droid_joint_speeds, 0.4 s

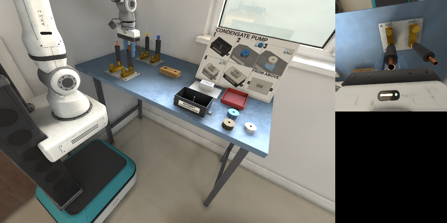R joints 5 -2 124 0 58 -5, 414 -32 919, 0 0 -100, 0 100 0, 32. Torso joints 335. Camera -177 -624 1222, 67 36 -64, 54 -84 9

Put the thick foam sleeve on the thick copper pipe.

[0.00, 0.00, -0.01, 0.00, 0.01, 0.00, 0.52, 0.000]
